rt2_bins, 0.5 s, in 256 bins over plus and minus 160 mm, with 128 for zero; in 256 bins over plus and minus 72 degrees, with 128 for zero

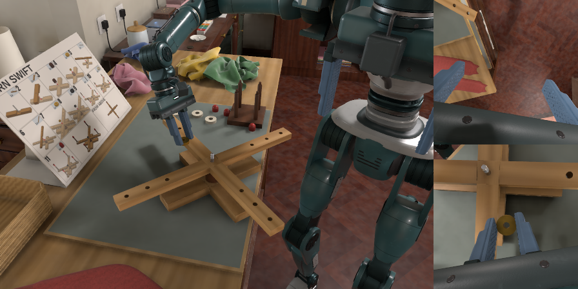R 408 -353 129, 0 37 -93, 100 1 0, 26. L 503 97 416, 0 0 -100, 0 100 0, 110. Base. Camera 890 199 645, -59 -54 -59, -67 74 0

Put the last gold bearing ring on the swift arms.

0 116 187 133 127 128 129 255 128 128 128 128 128 128 0 128 128 128
